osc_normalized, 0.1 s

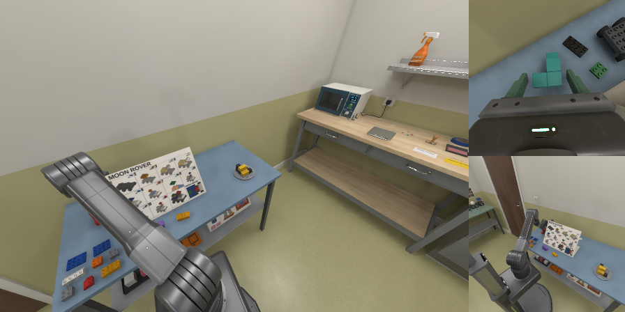R 777 278 48, 64 -20 -74, -30 -95 0, 79. Base. Camera -90 -38 777, 70 -37 -60, -47 -89 0

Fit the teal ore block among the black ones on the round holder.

[0.003, 0.000, 0.004, 0.000, 0.000, 0.000, 0.28, 0.000, 0.000, 0.000]
